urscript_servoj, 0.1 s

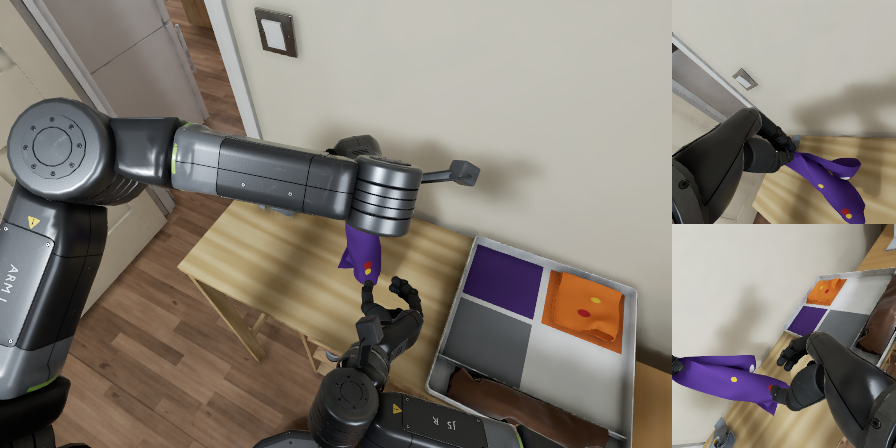R joints 68 29 -79 137 9 -109 173, 441 -40 1061, 71 60 -36, 54 -80 -26, 29, tips 15 25 124, 23 69 125, 6 69 125, -10 40 66, -21 39 60. L joints 124 7 -107 86 73 -100 110, 542 45 1170, 23 17 -96, -75 -60 -29, 0, tips 15 -41 125, 24 -51 126, 7 -47 125, -10 -43 56, -22 -41 51. Torso joints 311. Base. Camera 182 -123 1613, 50 31 -81, 47 -88 -5
servoj([1.1931, 0.4992, -1.3789, 2.3884, 0.1546, -1.9054, 3.0112]) # right
rq_move(177) # right
set_thumb([0.015, 0.025, 0.124]) # right
set_index([0.023, 0.069, 0.125]) # right
set_middle([0.006, 0.069, 0.125]) # right
set_ring([-0.010, 0.040, 0.066]) # right
set_little([-0.021, 0.039, 0.060]) # right
servoj([2.1680, 0.1175, -1.8713, 1.5008, 1.2769, -1.7492, 1.9182]) # left
rq_move(255) # left
set_thumb([0.015, -0.041, 0.125]) # left
set_index([0.024, -0.051, 0.126]) # left
set_middle([0.007, -0.047, 0.125]) # left
set_ring([-0.010, -0.043, 0.056]) # left
set_little([-0.022, -0.041, 0.051]) # left
set_torso([0.311])
set_base([0.000, 0.000, 0.0000])

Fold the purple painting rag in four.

set_little([-0.021, 0.039, 0.059]) # right
servoj([2.1676, 0.2017, -1.8473, 1.5948, 1.2309, -1.6442, 1.8353]) # left
set_thumb([0.016, -0.058, 0.119]) # left
set_index([0.021, -0.041, 0.122]) # left
set_middle([0.006, -0.041, 0.121]) # left
set_little([-0.021, -0.041, 0.051]) # left
set_base([0.000, 0.000, -0.0002])
